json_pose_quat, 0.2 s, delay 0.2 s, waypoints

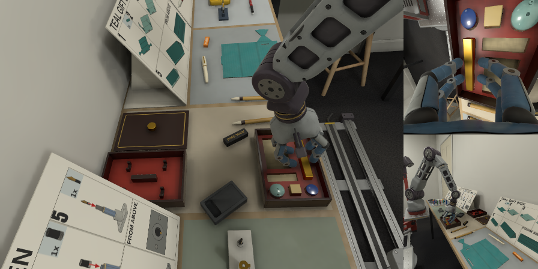R 513 -343 33, -33 3 -94, 95 2 -33, 27, tips 19 -22 146, 18 21 146, -18 20 146, -18 -21 147. Base. Camera 703 7 566, 6 -62 -78, -100 0 -8
{"arm": {"position": [0.513, -0.343, 0.033], "rotation": [0.127, -0.694, -0.701, 0.106], "gripper": 0.027, "thumb": [0.019, -0.022, 0.146], "index": [0.018, 0.021, 0.146], "middle": [-0.018, 0.020, 0.146], "ring": [-0.018, -0.021, 0.147]}, "base": [0.000, 0.000, 0.000]}

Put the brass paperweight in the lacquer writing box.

{"arm": {"position": [0.514, -0.342, 0.034], "rotation": [0.124, -0.694, -0.701, 0.107], "thumb": [0.019, -0.021, 0.146], "index": [0.018, 0.022, 0.147], "middle": [-0.018, 0.024, 0.147]}}
